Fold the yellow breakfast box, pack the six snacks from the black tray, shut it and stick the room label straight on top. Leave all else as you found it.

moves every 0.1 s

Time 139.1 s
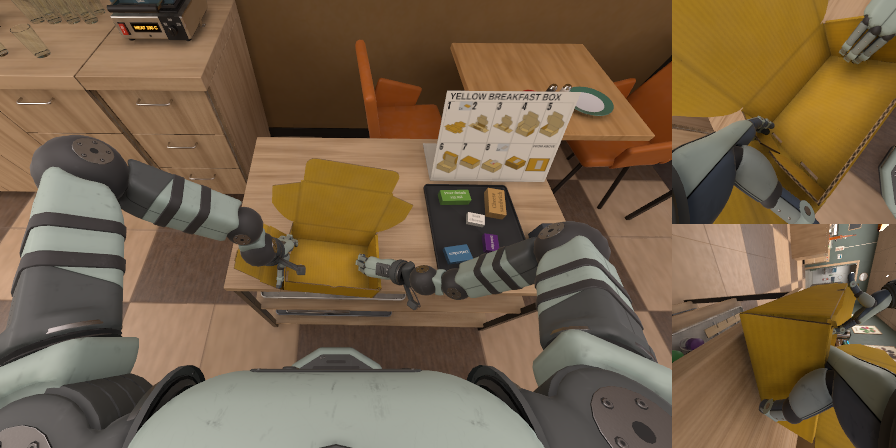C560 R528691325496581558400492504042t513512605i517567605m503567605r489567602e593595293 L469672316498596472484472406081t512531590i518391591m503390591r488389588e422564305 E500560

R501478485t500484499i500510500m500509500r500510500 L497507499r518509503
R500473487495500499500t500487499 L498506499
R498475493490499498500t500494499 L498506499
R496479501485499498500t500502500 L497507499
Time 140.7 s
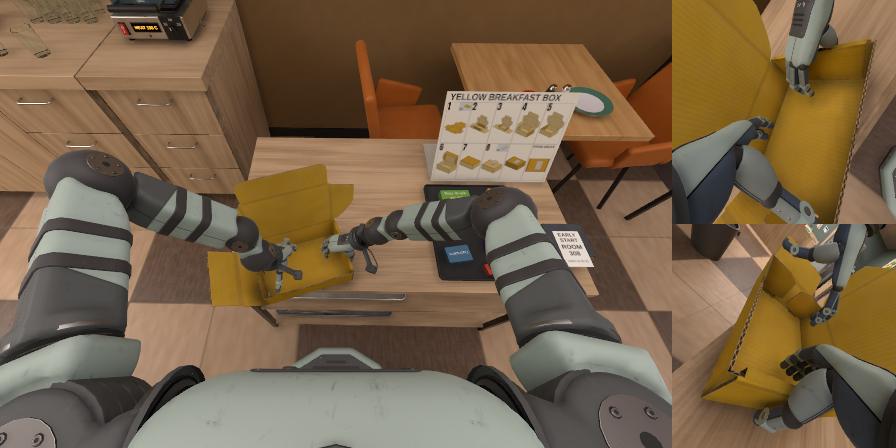C560 R503693332500600501402500517061t513503604i517576605m503576605r489577602e566591305 L467679316499596472483472406081t512531590i518391590m497385588r496395592e421569304 E500560

R496522499t500500501 L500499499
R499513499 L500493500m503504503
R502511498499501499500 L499487501m503501501
L499484502
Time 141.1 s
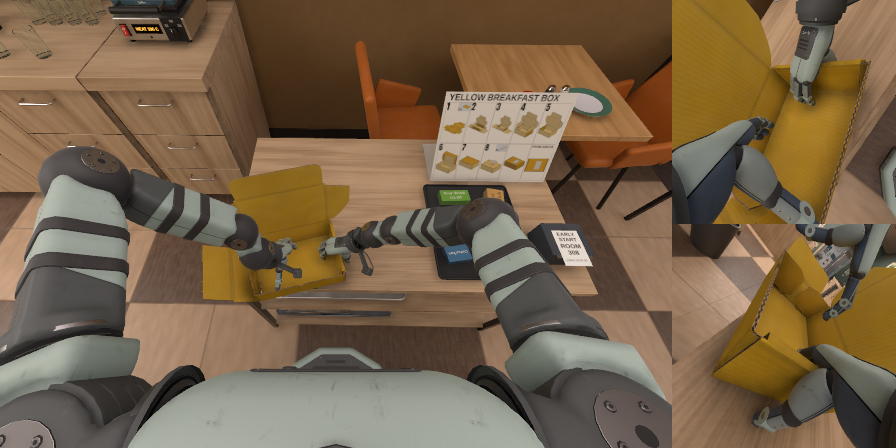C560 R501697333498600502401498517062t513502605i517576605m503576605r489577602e563595305 L467676317499596472483472405081t512531590i518391590m502390591r490390588e420567305 E500560

Rt500501500 L499485501m501500500
L498491500
hold
hold
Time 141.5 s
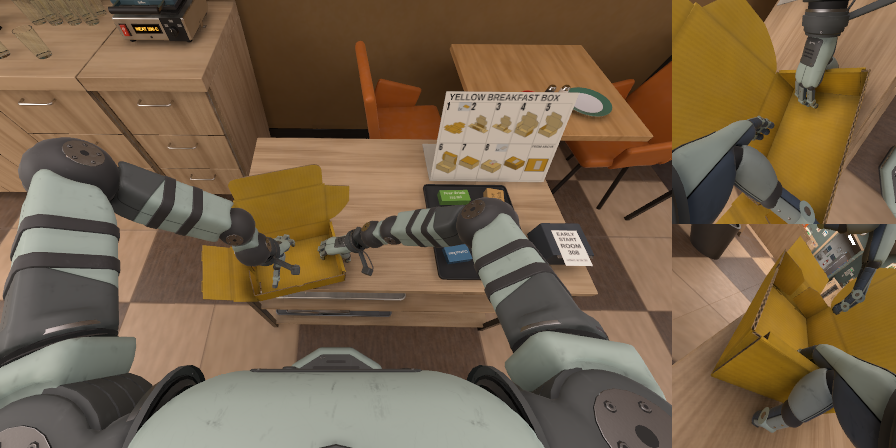C560 R501697333498600502401498516062t513502605i517576605m503576605r489577602e563595305 L466672317499596472483472405081t512531590i518391590m504390591r490390588e419564305 E500560

L500500501
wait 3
Rt500502499 L499499501
hold
hold
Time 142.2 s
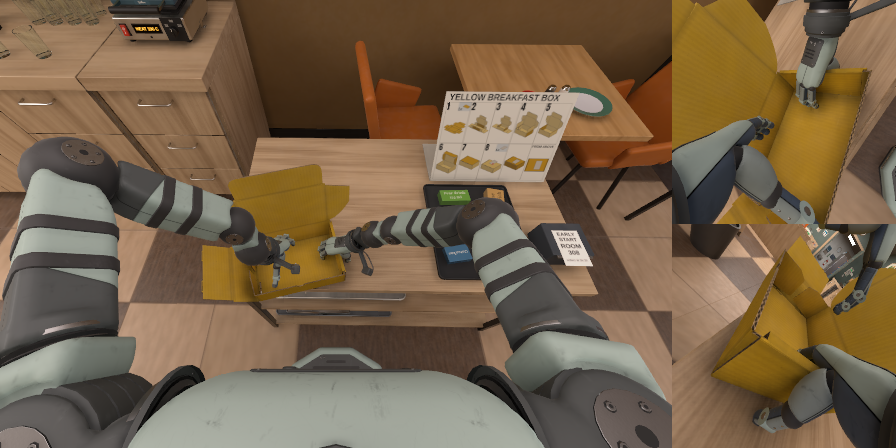C560 R501697333498600502401498517060t513503604i517576605m503576605r489577602e563595305 L466671317499596472483472405081t512531590i518391590m504390591r490390588e419563305 E500560

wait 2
Rt499500501m501501501 Lt500498502i500503503m500501501
Rt499499501 Lt501493507i500509508m500506505r500503503
Lt503487510i500516511m500513510r500509508
Lt501483510i500516510m500515510r499512510
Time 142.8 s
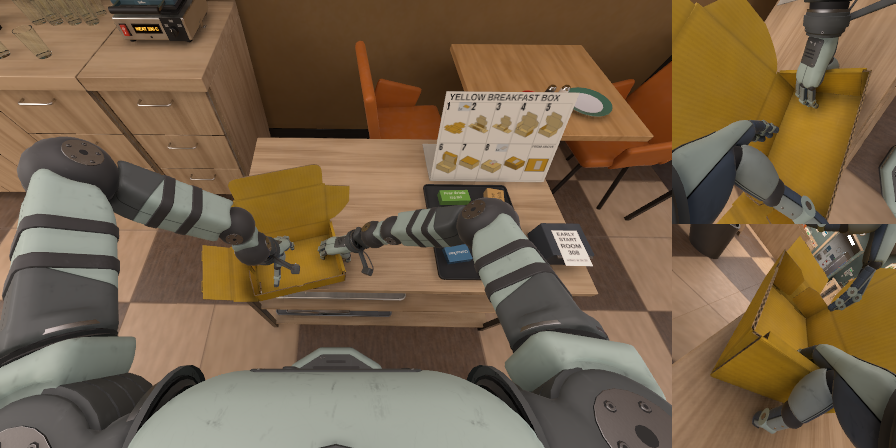C560 R501697333498600503401497517062t512501604i517576605m503576605r489577602e563595305 L466671317499596472483472405081t514522598i518402600m504399599r490395594e419563305 E500560

Lt500486507i500512507m500512508r499515510
Rm500502500 Lt499492504i500506503m500509505r500510506
Rt500502500 Lr500508504
Lt499499500
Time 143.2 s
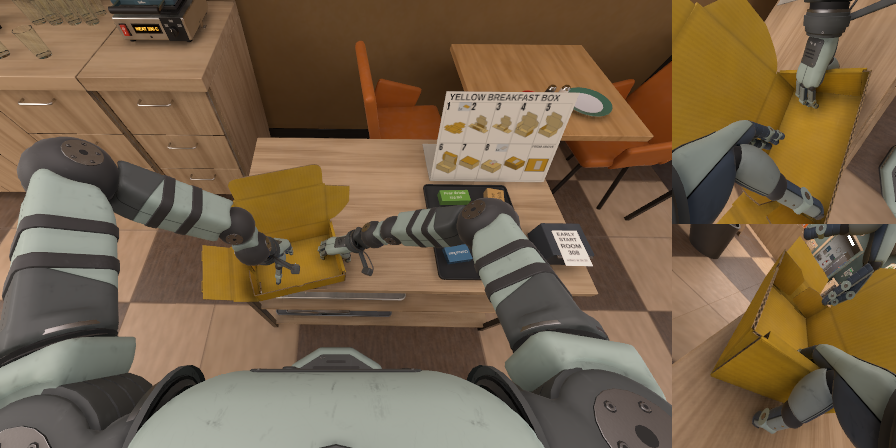C560 R501697333498600503401497517062t512501604i517576605m503576605r489577602e563595305 L466671317499596472483472405081t513511603i518412605m504409605r489408601e419563305 E500560

R503510497498500498500t501500500i500498500m500499500r500499500
R503506499498496498500i500495500m500495500r500495500
R502502502498491498500t500499500i500495500
R502498504498488498500i500495500m500495500r500495500
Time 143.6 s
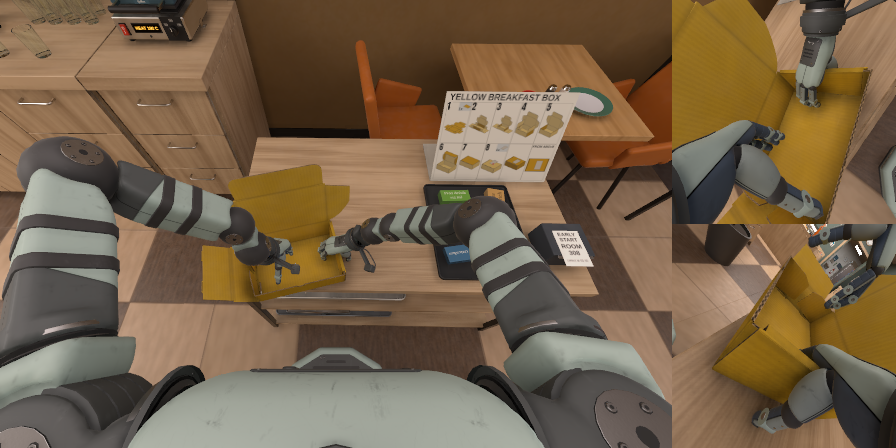C560 R501696333499600502400499507059t513501604i517572605m503573605r489572602e562595305 L466671317499596472483472406081t513510603i518413605m504410605r489410602e419563304 E500560

R502494505499487499500i500495500m500495500r500495500
R502490505499486499500i500495500m500495500r500495500
R502488504500486499500i500495500m500495500r500495500 L500496498501501500500
R500488504500486500500i500495500m500495500r500495500 L500482498504506498500e486492493
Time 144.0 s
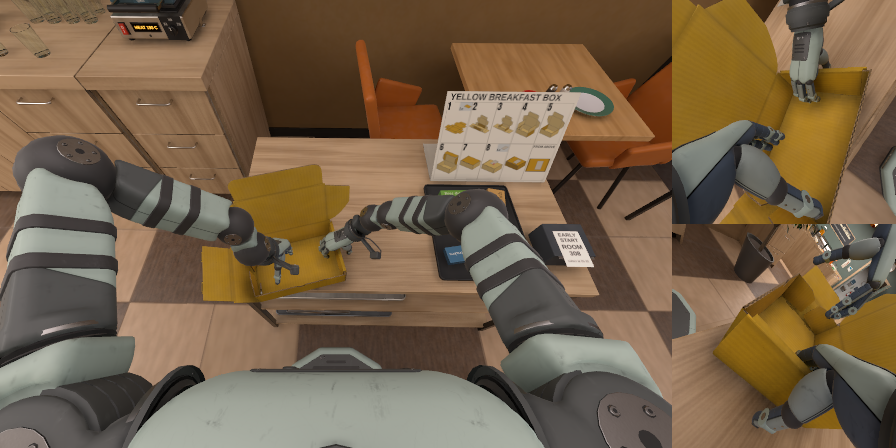C560 R502693335500600501401500485053t512501604i517566605m503567605r489566602e558592305 L466670316499596473481473406081t513510603i518413605m504410605r489410602e419563303 E500560

R500490504500488500500i500495500m500495500r500495500 L499469498508511496500e476481486
R500494501500492500500i500495500m500495500r500495500 L496467500509514495500e470481481
Ri500495500m500495500r500495500 L493472502508515495500e467486477
Ri500495500m500495500r500495500 L491481504507515494500e466496475
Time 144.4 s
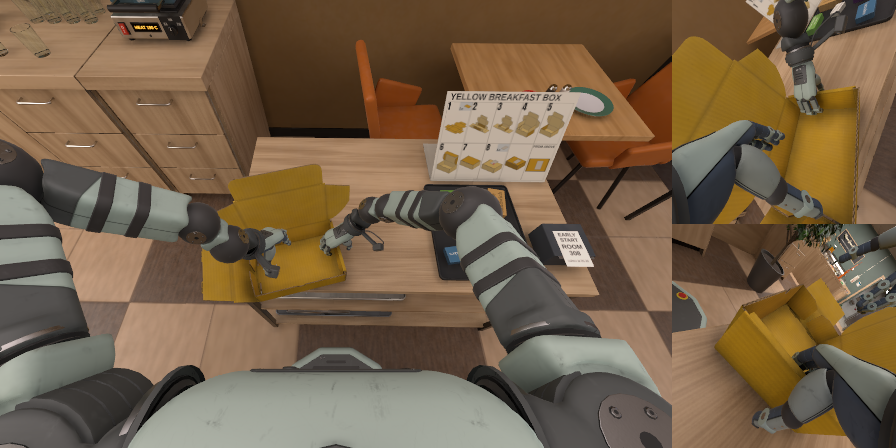C560 R502691336500600501403500476046t512501604i517560605m503560605r489560602e555590306 L464657318502599485460487409081t513510603i518412605m504410605r489410602e406555295 E500560

Ri500495500m500495500r500495500 L490489505507515494500e468503475
Ri500495500m500495500r500495500 L488494506507515494500e472507476
R502500498500501500500i500495500m500495500r500494500 L486497506507515494500e476509477
R512498494500503500500i500495500m500495500r500494500 L486498506508515495500e481509480
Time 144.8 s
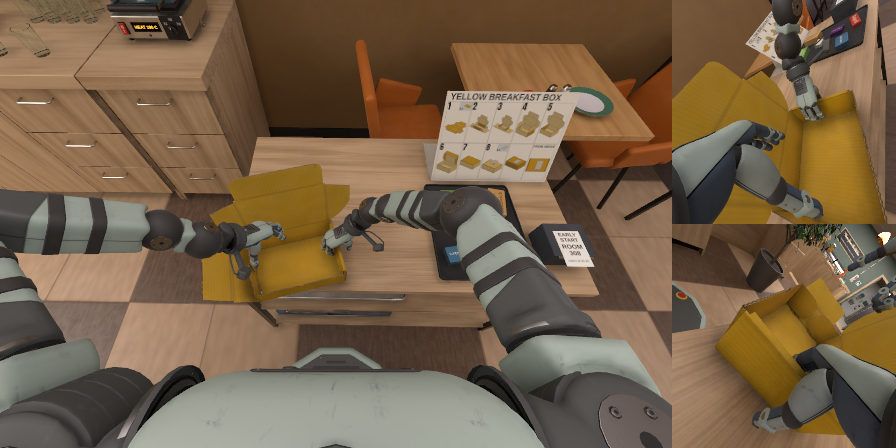C560 R503691336500600501403500477040t512501604i517553605m503554605r489553602e556590306 L459654321509599494440501420081t513510603i518412605m504410605r489410602e394557284 E500560

R523497490500505500500i500495500m500495500r500494500 L487498507508515495500e485510483
R530499488500507500500i500495500m500495500r500499500e532494499 L487499507507515494500e486508486
R531500487500507500500i500495500m500495500 L487499506507515494500
R530500487500507500500i500495500m500495500 L486499506508515494500
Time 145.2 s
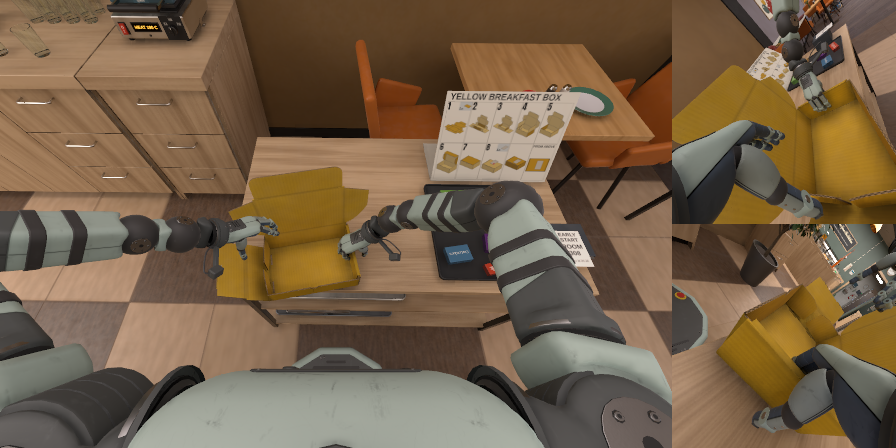C560 R515690331500600501401500487034t512501604i517548606m503548605r489551603e568587306 L453654325517598503424515437081t513510603i518412605m504410605r489410602e387560277 E500560

R529500488500506500500i500494500m500495500 L486500507508515494500
R529500488500506500500i500495500m500495500 L485500507507514495500
R530500488500507500500t500510501i500495498m500498499r501498499 L486500507507514495500
R531500488500507500500t502529497i499487493m501494496r501496498 L487500507507515494500
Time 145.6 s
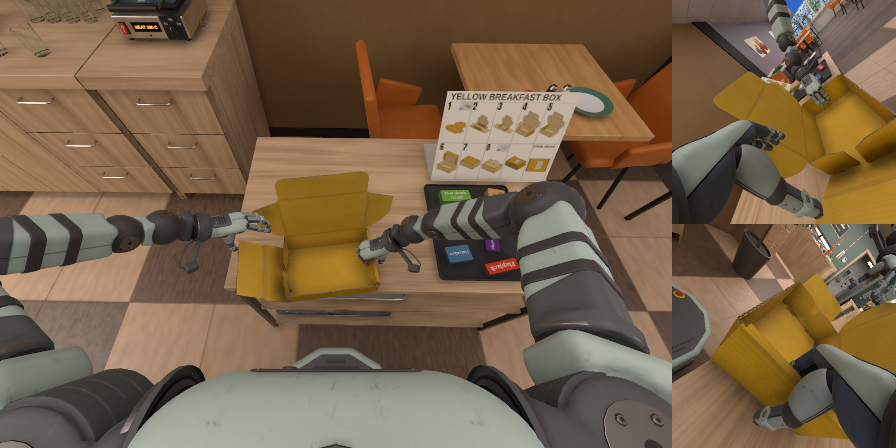C560 R528690326500600501400500497023t512506605i517541605m503543605r490551602e580584303 L446654329527596509414528457081t513510603i518412605m504410605r489410602e386563275 E500560

R527500489500506501500t504546487i498478487m501489493r501494498 L489499506507514494500
R517500493t505545480i497476485m501484493 L493499504504508497500
R506499497500501500500i497477485m501486495r500497499 L498499501501503499500
Rt505536482i496476483m501486494r500498499
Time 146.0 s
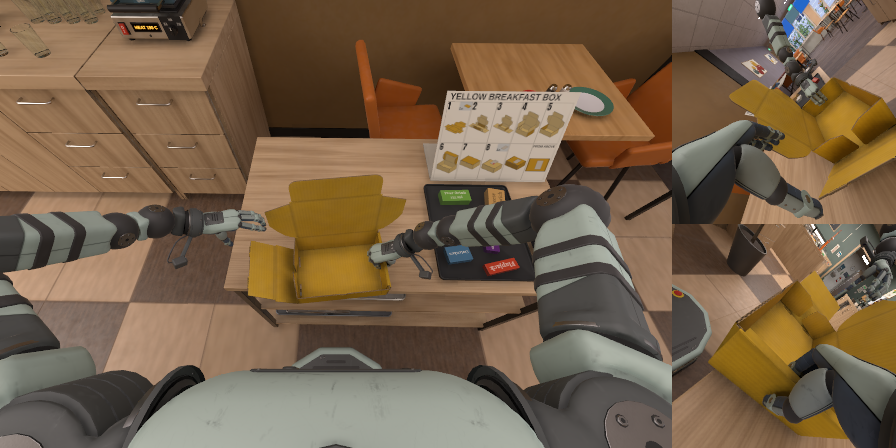C560 R533690324500600501400500501003t513521604i517536603m504538604r490545600e587583301 L444654330532594511411534469081t513510603i518412605m504410605r489410602e387565277 E500560

Rt505537481r500498500
Rt505538480i496478484
hold
R502500499m502487492r500498499 L501499498
R503500499 L501499497
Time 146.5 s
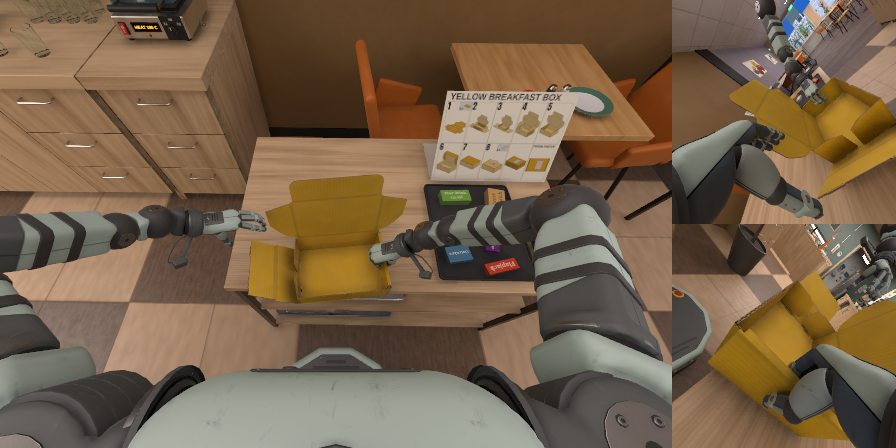C560 R534690324500600501400500501003t513520604i517535603m503537604r490543600e587583301 L444654330532594510411534468081t513510603i518412605m504410605r489410602e387565277 E500560

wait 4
Rm502486491
hold
hold
hold
Rt503525491i497486491m501491494
Rt500505499i500497499m500498499
Rt500499500i500501500m500501500r500501500
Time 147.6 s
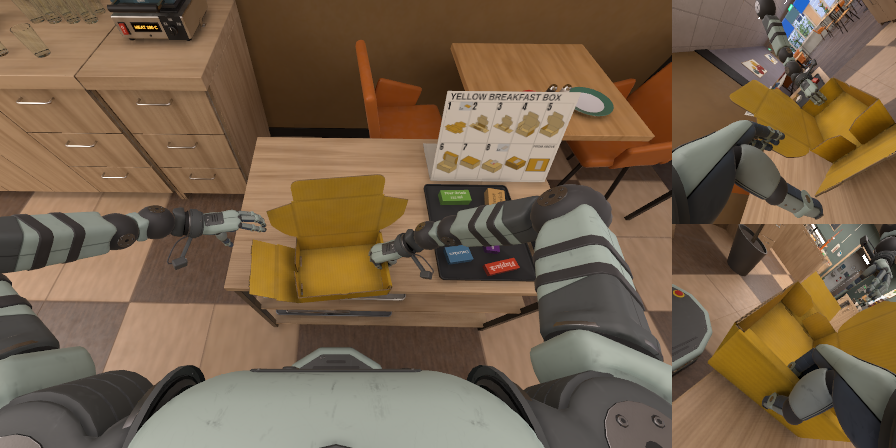C560 R534690324500600501400500501004t513519604i517535603m504537604r490542599e587583301 L444654330532594510411534468081t513510603i518412605m504410605r489410602e387565277 E500560

hold
Ri499501500m500501500r500502500
Rt500501499i500502501m500502500r500502500
Rt500498499i500506501m500504500r500504500
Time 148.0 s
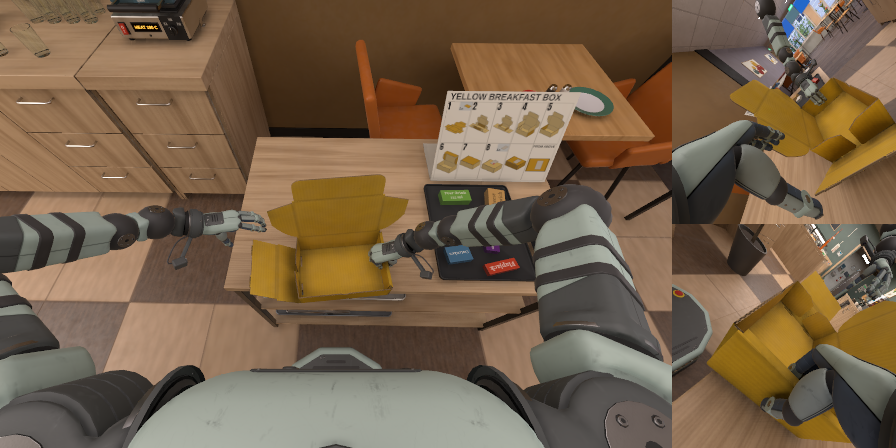C560 R534690324500600501400500501008t513516604i517535603m503539604r490544599e587583301 L444654330532594510411534468081t513510603i518412605m504410605r489410602e387565277 E500560

Rt500497500i501516501m500511501r500510502
Rt500496501i500524500m500513501r500512502 L501499499
Rt500495501i500522500m500516501r500512502
Rt500493500i500517500m500515500r500513501
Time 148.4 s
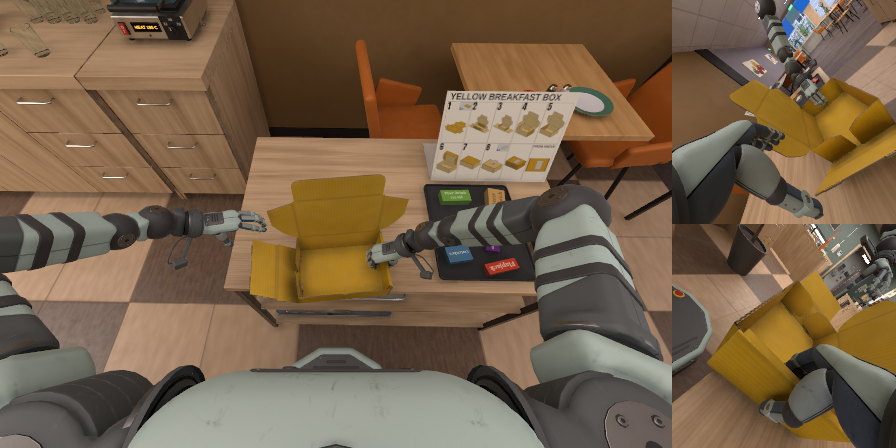C560 R534690324500600501400500501030t512512604i517557604m503552605r490556601e587583301 L444654330532594510411534468081t513510603i518412605m504410605r489410602e387565277 E500560

Rt500492500i500511501m500515500r499513501
Rt500490500i500510501m500514500r499514500
Rt500489500i500510500m500513500r500513500
Rt500491500i500509500m500510500r500510500
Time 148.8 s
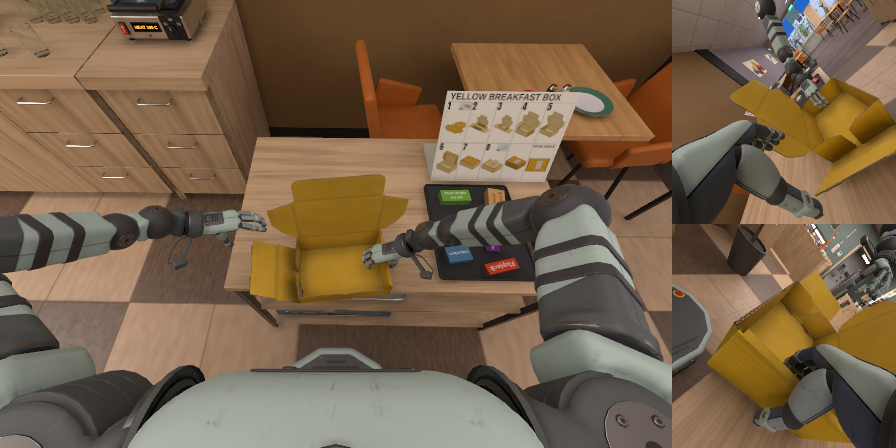C560 R534690324500600501400500501054t512503604i517569605m503569605r489571602e587583301 L444654330532594510411534468081t513510603i518412605m504410605r489410602e387565277 E500560

Rt500496500r500505500
Rr500501500
Rt500502500r500499500
Rt500503500
Rt500503500
Rt500503500
Rt500503500
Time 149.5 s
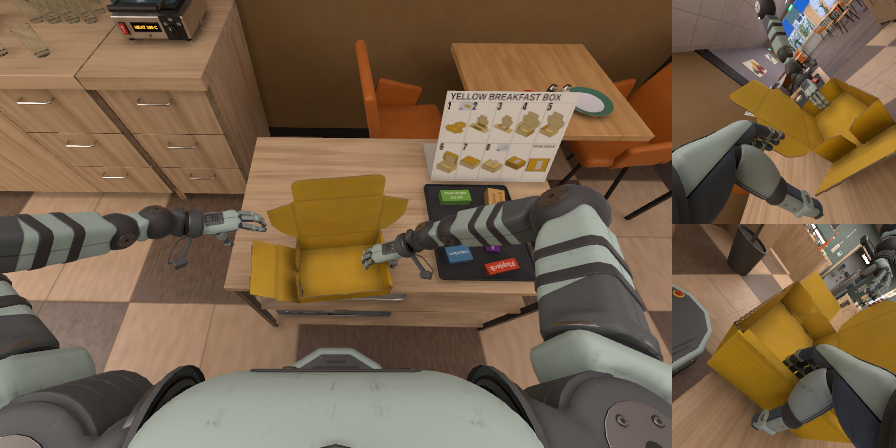C560 R534690324500600501400500501064t512500604i518576605m503576605r489577602e587583301 L444654330532594510411534468081t513510603i518412605m504410605r489410602e387565277 E500560

R501494500500499500500
R503479500500497500500
R505466500500496500500e509474500
R505461500500495500500e512470497
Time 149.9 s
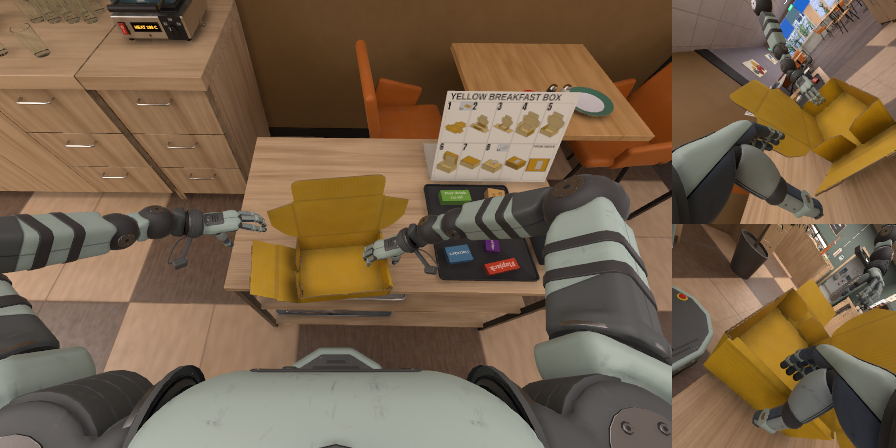C560 R535682324500600501400500498062t513502604i518577605m503576605r489577602e589576301 L444654330532594510411534468081t513510603i518412605m504410605r489410602e387565276 E500560

R501462500500496500500 L496502494501499499500
R491466503 L483511484503497495500
R477475505500501500500 L472519475504496492500
R462488508500505500500 L467522471504496491500
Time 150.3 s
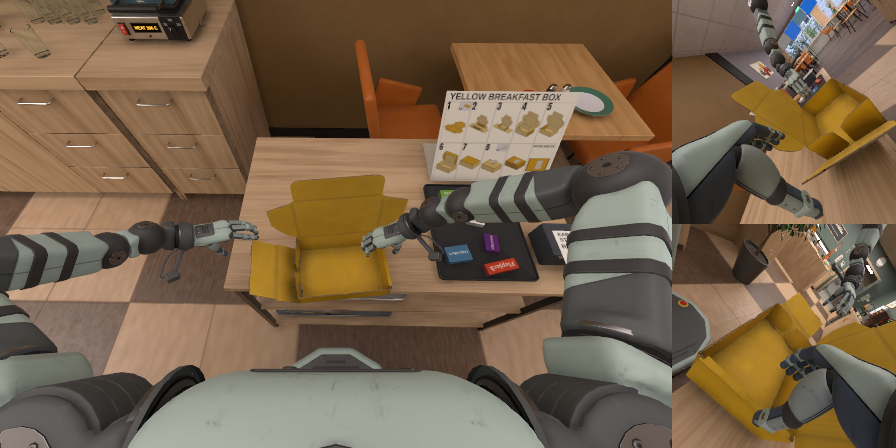C560 R530668326500600501400500495062t513502604i518577605m503576605r489577602e589566301 L437658324538591515415541467081t513510603i518412605m504410605r489410602e383570271 E500560

R457503510500507500500 L467522470504495490500
R464520509500507500500 L468522470504495490500
R475532507500505500500 L474524474504496492500
R486540504 L488527483504498493500
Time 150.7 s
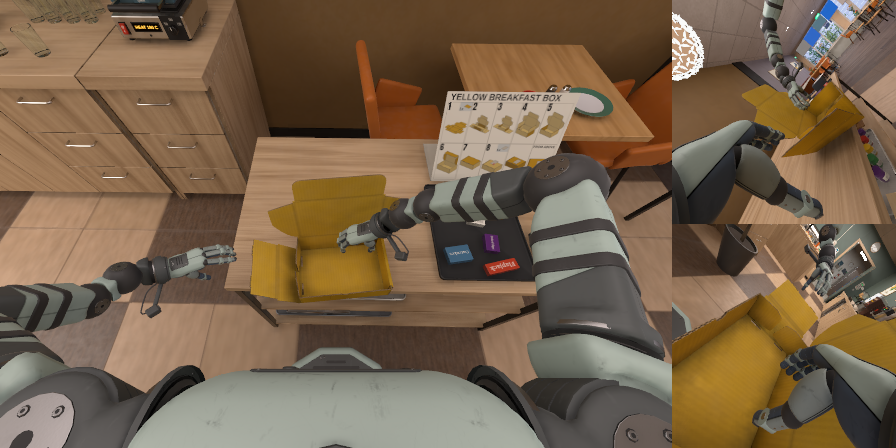C560 R515676330500600500400500504062t513502604i518577605m503576605r489577602e579574306 L425669313549584523424554464081t513510603i518412605m504410605r489410602e382583263 E500560

R493543502 L499530492503499493500
R496539501e485537496 L506532496503500493500
R496533500 L508531498503500494500
R497528499 L505522497
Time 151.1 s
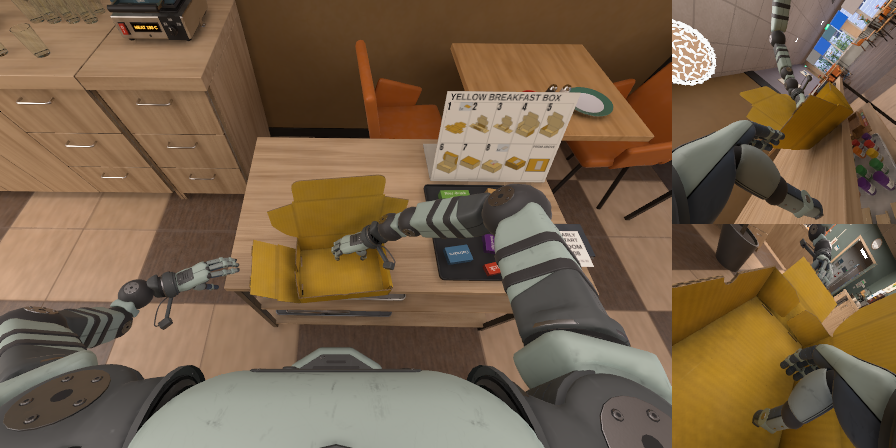C560 R512691331500600500400500505062t513502604i518577605m503576605r489577602e571589305 L425680311557578526429563467081t513510603i518412605m504410605r489410602e391607260 E500560

R498522498 L502509496500499499500
R499513498
L501500500
Rm500503501
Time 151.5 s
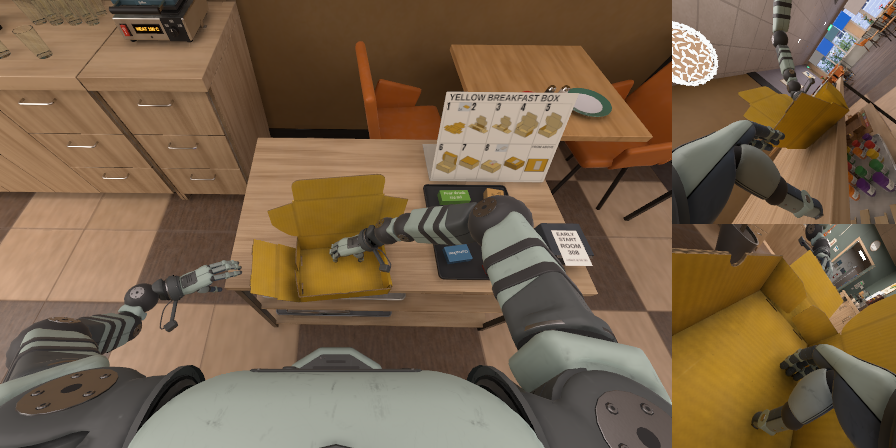C560 R510697333499600502400499505062t512500604i518575605m503574605r489577602e568594306 L426684312558577527431564467081t513510603i518412605m504410605r489410602e393612261 E500560

Rt500503501
Ri500502500m500504501
Rt500504501i500503500
Rt500505501m499505501 L500500501
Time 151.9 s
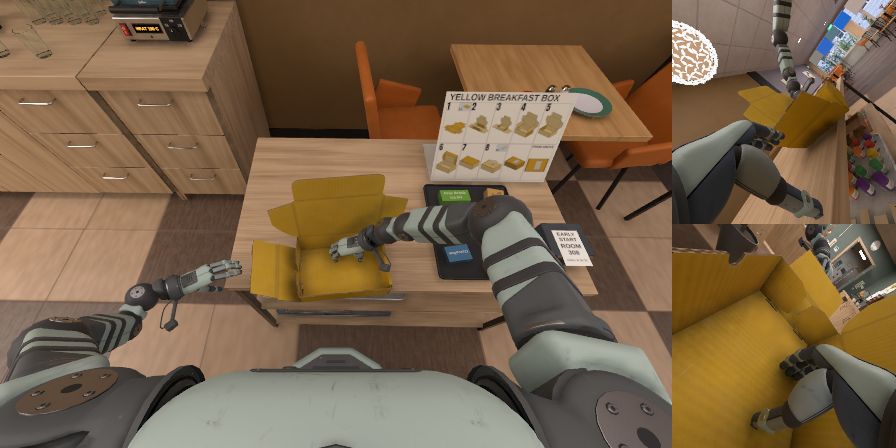C560 R510697333499600501400499505062t513500604i518575605m504574605r489577602e568593305 L426684312558577527431564466081t513510603i518412605m504410605r489410602e394612260 E500560

Ri500504500m499506501 L499500502
Rt499506500
Rm499507501
Rt499506500i499504500
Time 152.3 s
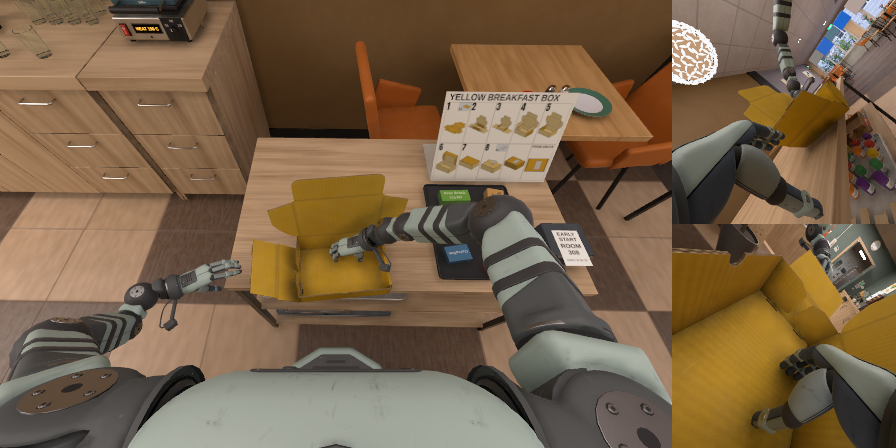C560 R510697333499600501400499505062t513501604i518576605m504575605r489577602e568593305 L425684312558577527431564466081t513510603i518412605m504410605r489410602e394612260 E500560

Ri499504500m499507501
Rt499506501
Rm499507501
Rt499506501i500504500 L504499501t500492502i500503501m500503500r500502500
Rm499507501 L514498504501501499500t500489502i500506501m500506500r500506500
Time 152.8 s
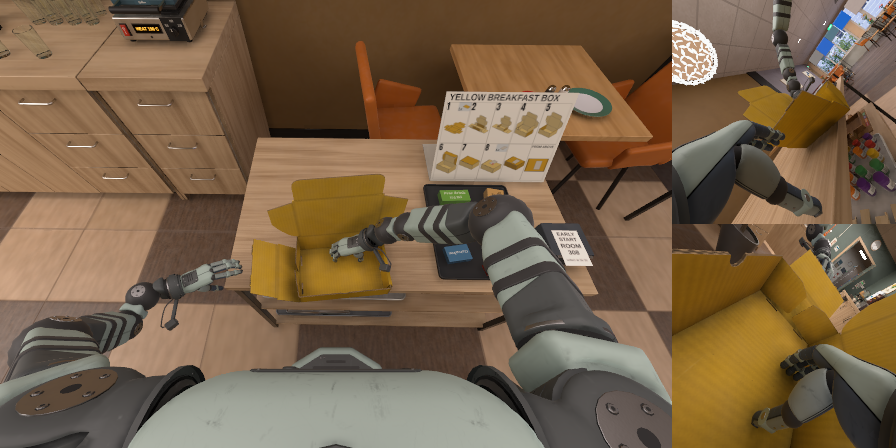C560 R511697333499600501400499505063t513501605i517577606m503576605r489577602e568593305 L427684312558577527431564467081t513507604i518414605m504412605r489411602e394612261 E500560

Rt499507500m499507501 L522498507501503499500i500509500m500509500r500509500
Rt500506500i500501500m500503501 L525498507500503499500i500509499m500510500r500510500
Rt500511500i500495500m500498500 L525496507501503498500t500496500m500505500r500504500
Rt500519500i500490500m500495500 L525492507501505496500i500499500m500505500r500504500
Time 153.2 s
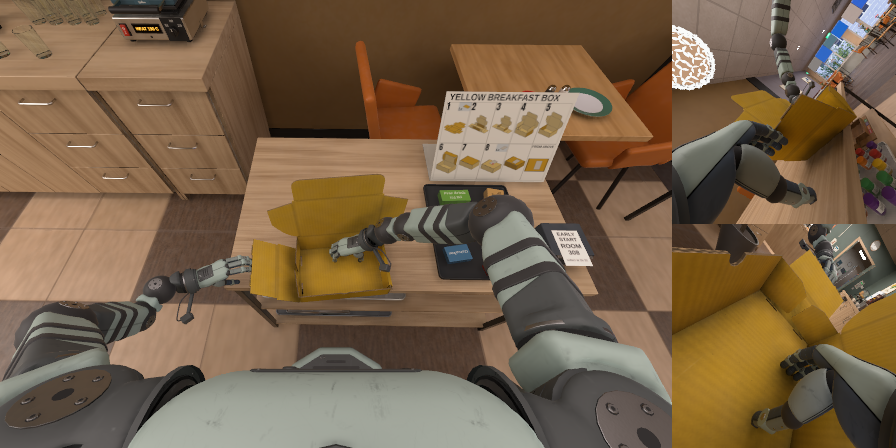C560 R510697333499600501400499505063t513500604i518577605m504575605r489577602e568593305 L437683315562574526431567471063t513499605i518425605m504422605r489421602e395610266 E500560

Rt500518500i500491500 L525486507501507496500t500500499i500501500m500501500r500503500
Rt500515500i500493500m500498500 L527481506501509496500t500490500i500507500m500504500
Rt500511500i500496500 L529479507501511496500t500499500i500501500m500501500r500501500
Rt500507500i500497500m500501500 L531481507501512496500
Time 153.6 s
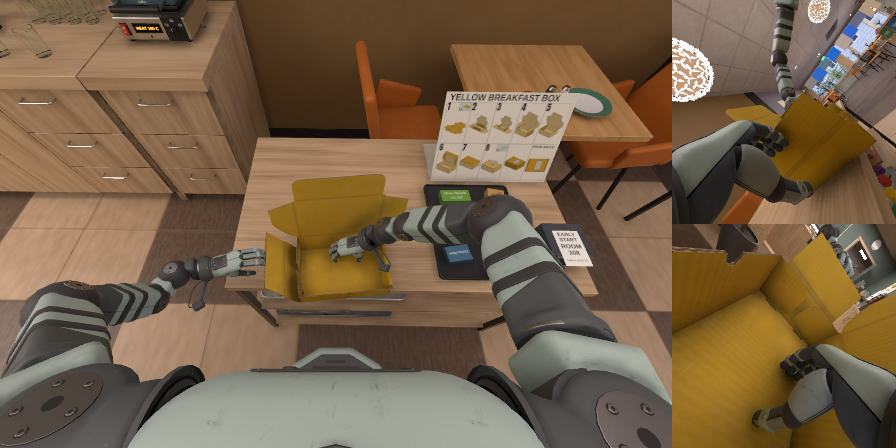C560 R510697333499600501400499505060t513502604i518576605m504574604r489577602e568593305 L450675318569570517432572482056t513494605i518427606m504425605r489424602e396606273 E500560

Rt500506501i500498501m500501501 L532485506501512497500
Rt500505501i500499501 L534490505500511497500
Rt500504501m500502501 L535494506500508496500
Rt500503500 L534499506501505496500
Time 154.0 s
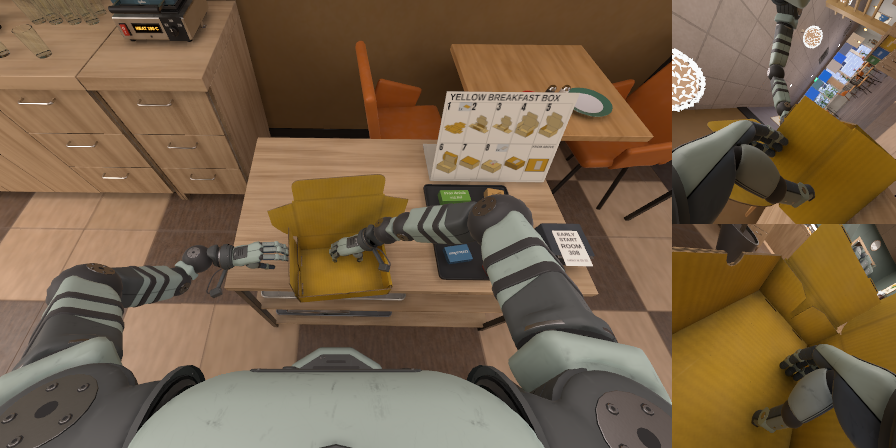C560 R510697333499600501400499505060t513502605i518575606m504574605r489577602e568593305 L464671320575566507435575493059t513496605i518425606m504424605r489424602e402606280 E500560

L531505505
L526514503500500499500
Rt500502500 L523518502499500501500
Ri500500499 L518515501499500508500
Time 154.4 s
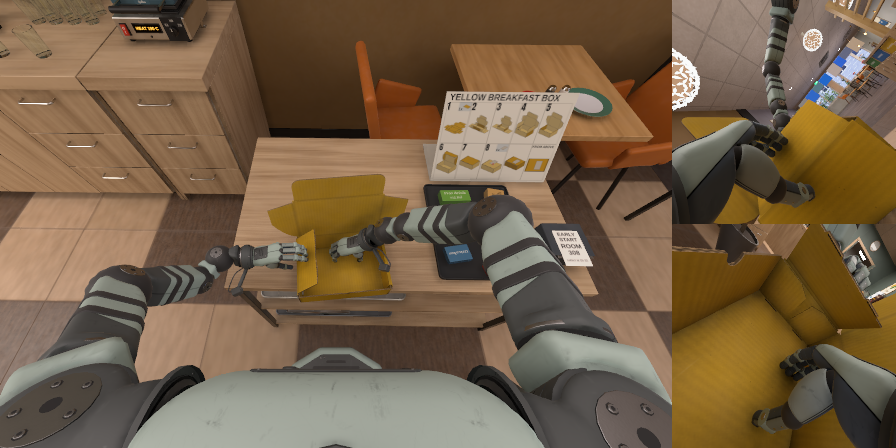C560 R510697333499600501400499505061t513501604i518575606m504574605r489577602e568593305 L475676321575566507435575493060t513497605i518424606m504424605r489424602e410612282 E500560

L513510502499500515500
L508506502498500518500m500501500
L506504501498500519500
Ri500500501 L506504501498500519500e502463521
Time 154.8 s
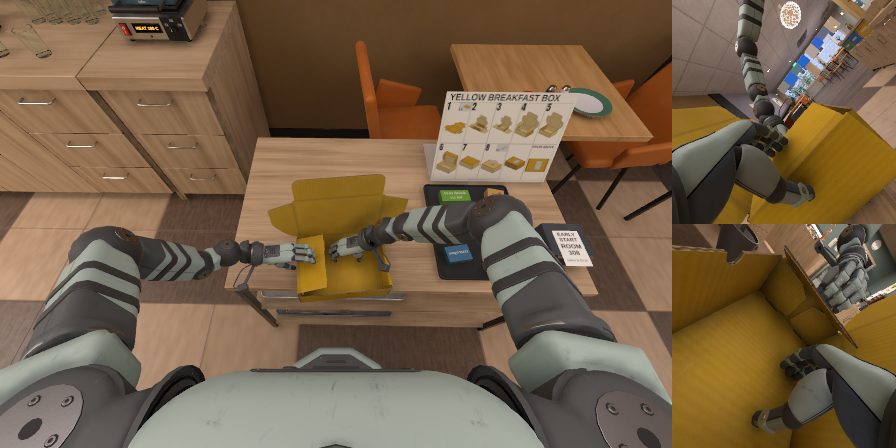C560 R510697333499600502400499505061t513501604i518575605m504574604r489577602e568593305 L478679322555583505417556492060t513497605i518424606m504425605r489424602e411598293 E500560

L506504501498500519500m499500501
L506505500498500519500
L506506500498500519500
L506507500498500519500
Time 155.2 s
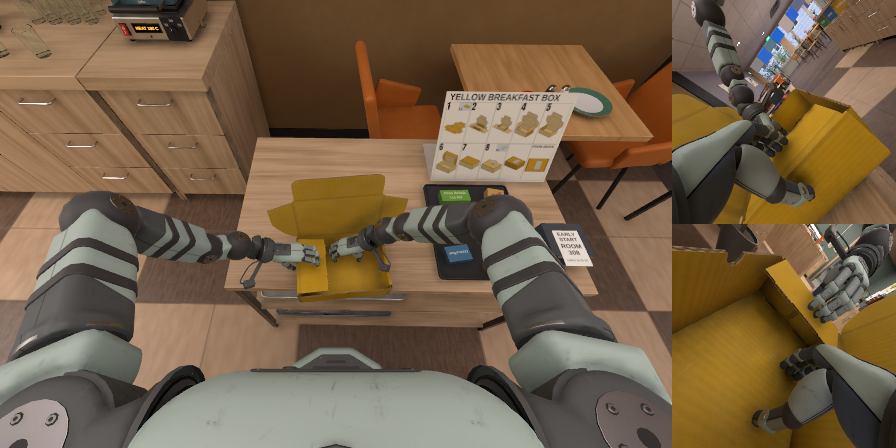C560 R510697333499600501400499505061t513502604i518576605m504574605r489577602e568593305 L479682321530595503405530490060t513497605i518424606m503424605r489424602e415585300 E500560

L506507500498501519500
L505508500498501518500
L504507501498500516500
L503504501499500510500
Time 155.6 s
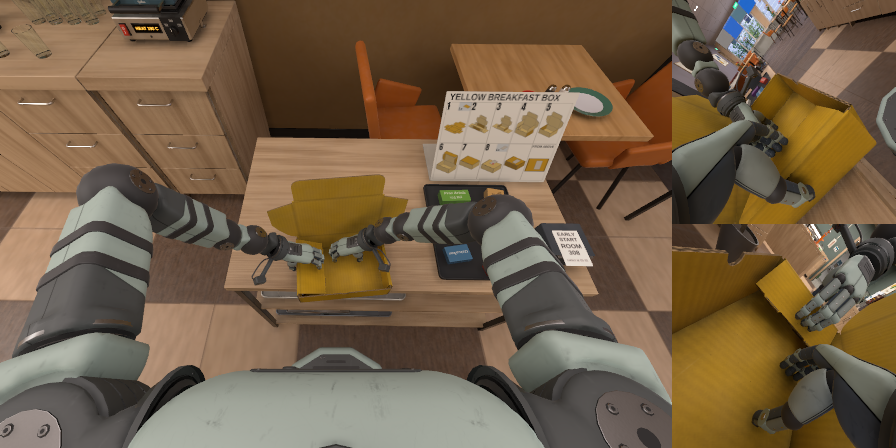C560 R510697333499600501400499505061t513502604i518576605m504574605r489577602e567593305 L480684322506600500401506490060t513497605i518424606m503424606r489424602e424577306 E500560

hold
hold
L498502500i500499500m501500500
L497504500499500501500t500496500i500503500r500503500
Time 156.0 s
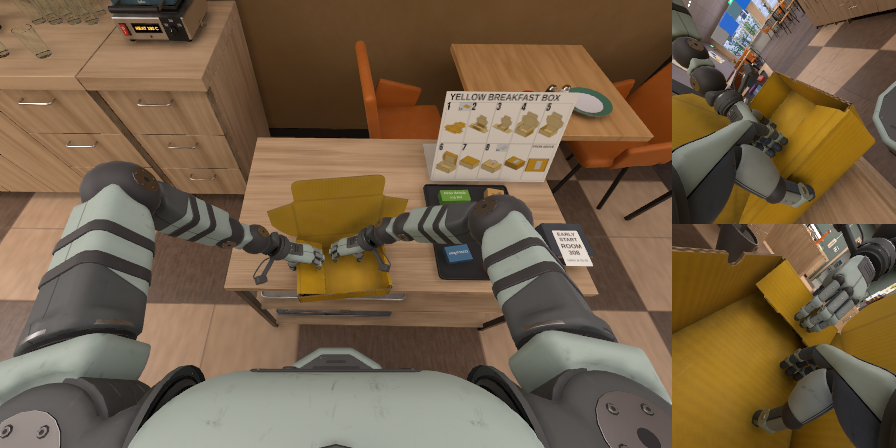C560 R510697333499600501400499505061t513502604i518576605m504574605r489577602e568593305 L480685322505600500401505490061t513497605i518424606m503423606r489424602e426576307 E500560

L496505500499499502500i500499500r500504500
L497504500500500503500t500496500m500500499r500504500
L496504500500500502500t500496500r500504500
L496504500500500502500t500496500i500499500r500500499
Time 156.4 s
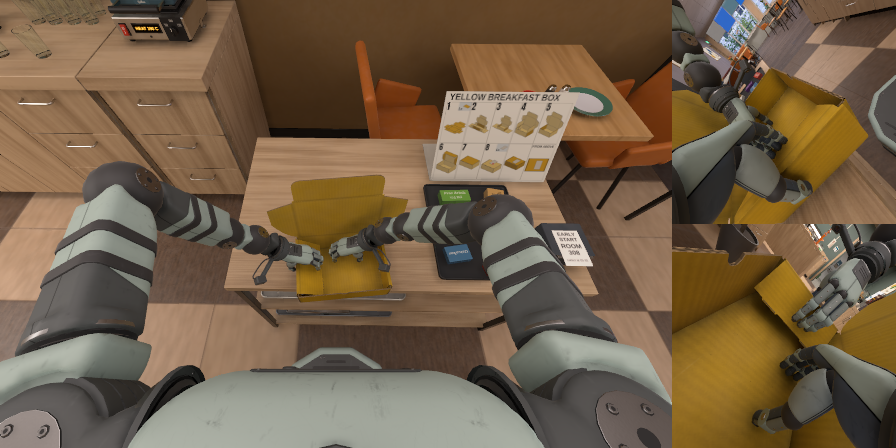C560 R510697333499600501400499505061t513502604i518576605m504574605r489577602e567593305 L478686321502600500401502490057t513492605i518422606m503422605r489427602e426576307 E500560

L496505500t500496500m500500501
L497505501500500502500t500496500
L497505501t500496500r500501500
L497505501
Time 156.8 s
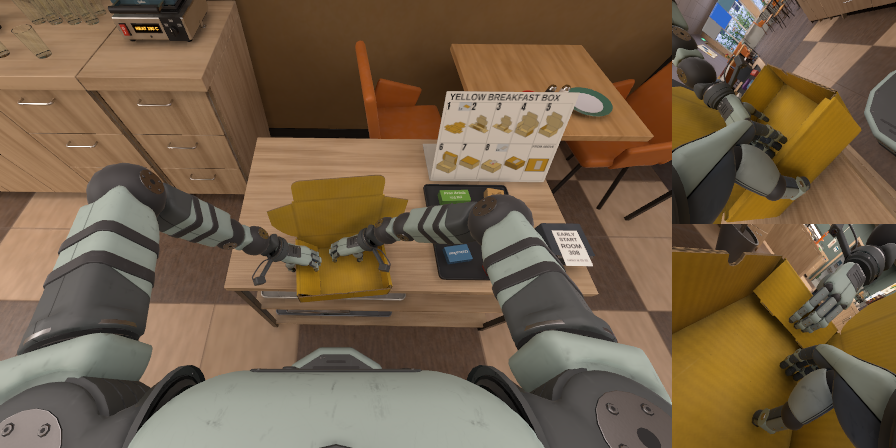C560 R510697333499600501400499505061t513502604i518576605m504574605r489577602e568593305 L477688322500600500400500490053t513487605i518422605m503422605r489426601e427577307 E500560

L497505500t500497500
L498505500t500497500
L498505500
L498505500t499497500
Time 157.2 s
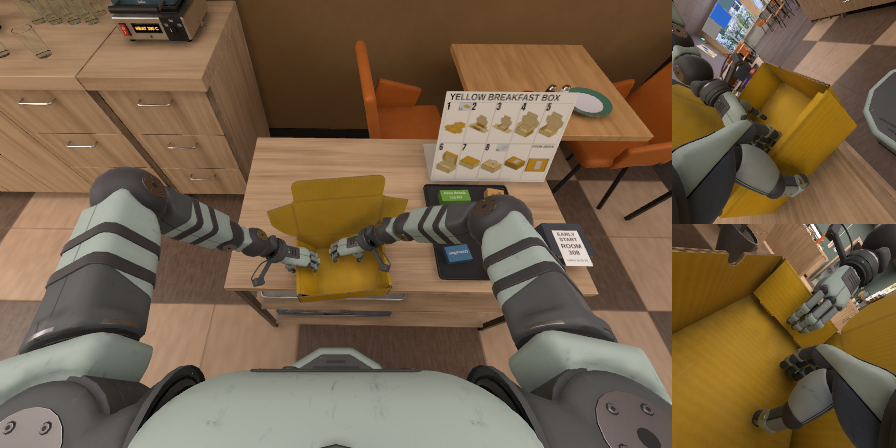C560 R510697333499600501400499505061t513502604i518576605m504574605r489577602e568593305 L476690321500600500400500490050t513484605i518422605m503422606r489426601e427579307 E500560

L499505500
L499505500t500497500
L499505500
L499505500t500497500
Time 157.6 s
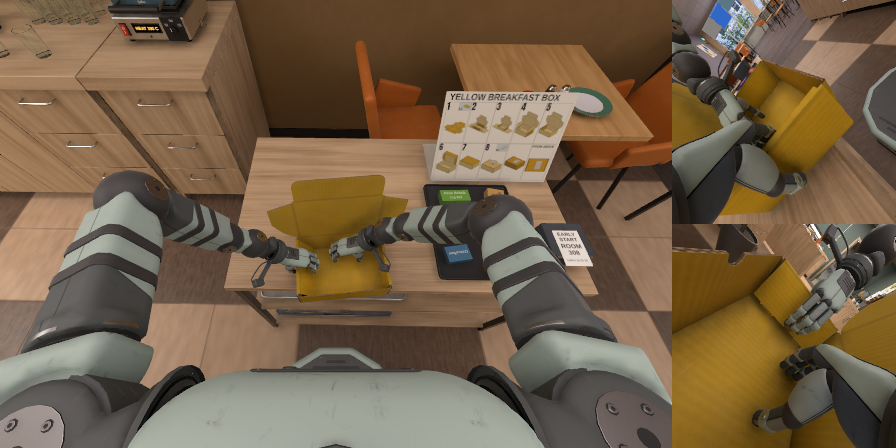C560 R510697333499600501400499505061t513502604i518576605m504574605r489577602e568593305 L475692322500600500400500490047t513481605i518422605m503422606r489426601e427581306 E500560

L499506500t500497500
L498505499
L497501499500499495500t500497500
L495498500501499491500t500497500
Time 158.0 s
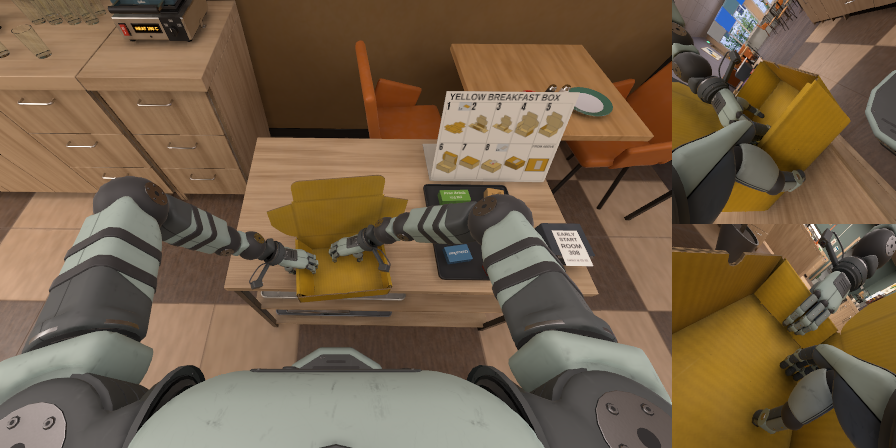C560 R510697332499600501400499505061t513502604i518576605m504574605r489577602e567593305 L474693321505600500401505490043t513478605i518422605m503422606r489425602e425583305 E500560

L493497500501500489500t500497500r500501501
L493496500501500489500t500497500m500500499
L496498500500500493500r500501500
Lt500498500r501500500
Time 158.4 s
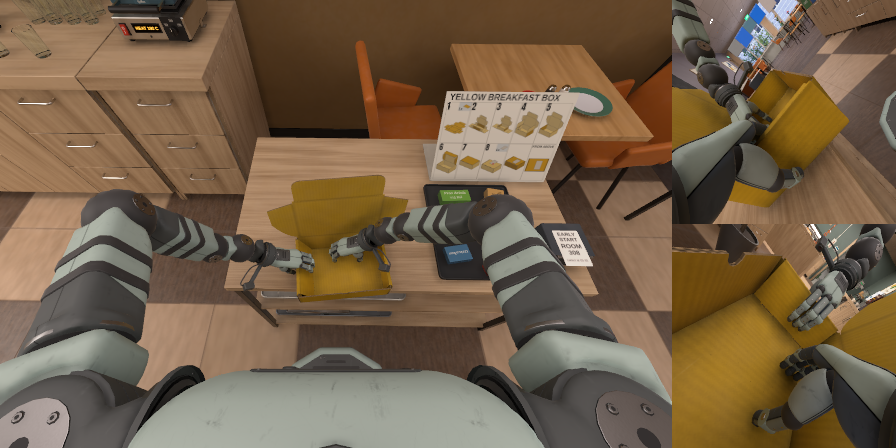C560 R510697332499600501400499505061t513502604i518576605m504574605r489577602e568593305 L473692321517599501402517490041t513475605i518421605m503421605r489423602e420586302 E500560

Lt500498500
hold
Lt500497500i499500500r499500500
Li499500500r499500500
Lt499497500i500500499
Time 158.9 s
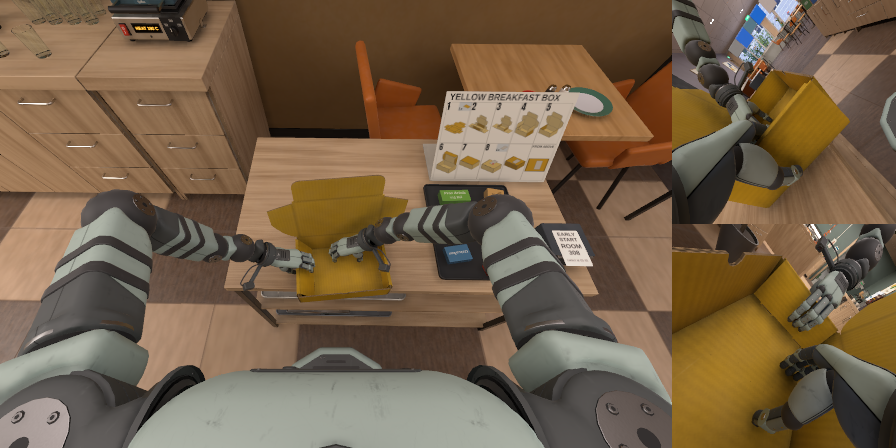C560 R510697332499600501400499505061t513502604i518576605m504574605r489577602e568593305 L473692321517599501402517490038t513472605i517421605m503421605r489422602e420587302 E500560

L500501500500500503500t499497500i501500500
L500502500500500507500t500497499r501500500
L500503500499500510500t500497500
L501504500499500512500t500497500i500501500m500501501
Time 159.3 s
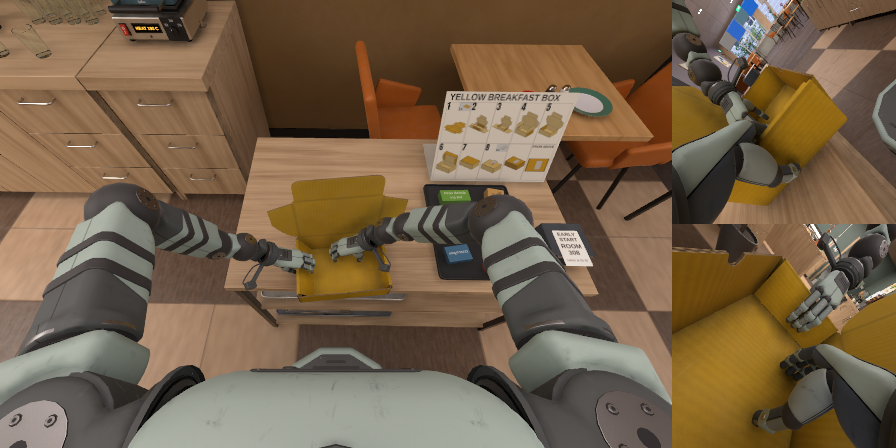C560 R510697333499600501400499505061t513502604i518576605m504574605r489577602e568593305 L473693321508600501401508490035t513468604i518420605m503421605r490421602e423584304 E500560

L500504500499500509500
L500502500499500504500t500497500
L499500501500500498500t500497500m500501500
L498498500501500493500t500500499i500502501
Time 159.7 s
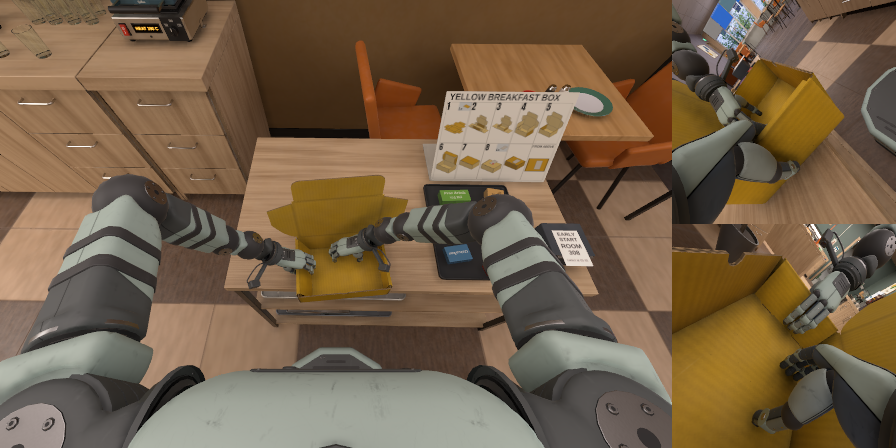C560 R510697332499600501400499505061t513502604i518576605m504574605r489577602e567593305 L472693321502600500401502490032t513465605i518420605m503420605r490421602e425582305 E500560

L498497500501500490500t502487494i499511501m500505500r500502500
L498496500501500489500t504472483i499522499m500511499r500505500
L499497500501500491500t506464473i499530497m500515499r500507500
Lt506468475i500523497r500507500
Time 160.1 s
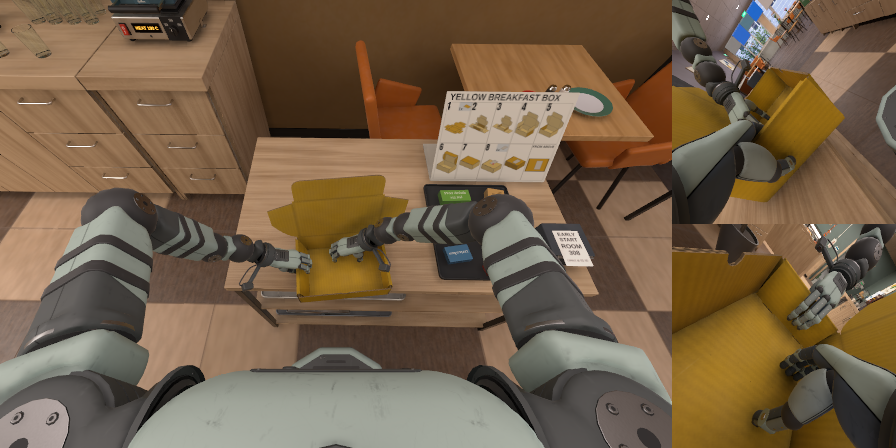C560 R510696332499600501400499505061t513501604i518576605m504574605r489577602e568593305 L472693321515599501402515490017t513458601i517429606m503428605r490426602e420586302 E500560

Lt506468476i500524495m500510498r500507500
L504496501500500499500t506468476i500523495m500509498r500507500
Lt506466475i499523495m500509498r500506499
R504511496 Lt506464475i499521495r500506499
